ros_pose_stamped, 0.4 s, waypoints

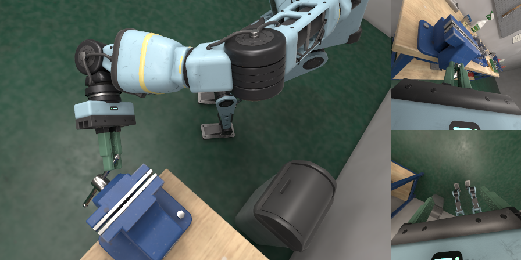R 431 37 1148, 0 0 -100, 0 -100 0, 110. L 544 579 970, -12 94 -33, 73 31 62, 9. Camera 514 756 1558, -22 -38 -90, -98 9 20
right_pose: {position: {x: 0.4307, y: 0.0370, z: 1.1477}, orientation: {x: -1.000, y: 0.000, z: 0.000, w: 0.000}}
right_gripper: {position: 0.1100}
left_pose: {position: {x: 0.5436, y: 0.5786, z: 0.9700}, orientation: {x: -0.293, y: -0.761, z: -0.509, w: 0.274}}
left_gripper: {position: 0.0095}

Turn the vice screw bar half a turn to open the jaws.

right_pose: {position: {x: 0.4303, y: 0.0369, z: 1.1471}, orientation: {x: -1.000, y: -0.001, z: 0.000, w: 0.000}}
left_pose: {position: {x: 0.5400, y: 0.5752, z: 0.9659}, orientation: {x: -0.234, y: -0.783, z: -0.528, w: 0.229}}
left_gripper: {position: 0.0066}
